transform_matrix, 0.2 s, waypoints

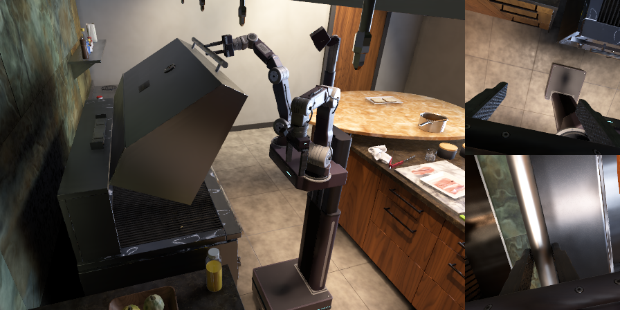R 453 -424 1752, 99 0 -14, -14 0 -99, 31. L 263 331 1407, 0 0 -100, 0 -100 0, 110. Camera 855 1370 2082, -26 -84 -47, -96 29 1
right matrix: 0.004 -0.142 0.990 0.453 -1.000 0.001 0.004 -0.424 -0.001 -0.990 -0.142 1.752; gripper: 0.031
left matrix: 1.000 0.000 0.000 0.263 0.000 -1.000 0.002 0.331 0.000 -0.002 -1.000 1.407; gripper: 0.110

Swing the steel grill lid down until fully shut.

right matrix: 0.000 -0.134 0.991 0.453 -1.000 -0.001 0.000 -0.424 0.001 -0.991 -0.134 1.752; gripper: 0.025
left matrix: 1.000 0.000 0.000 0.262 0.000 -1.000 0.001 0.331 0.000 -0.001 -1.000 1.407
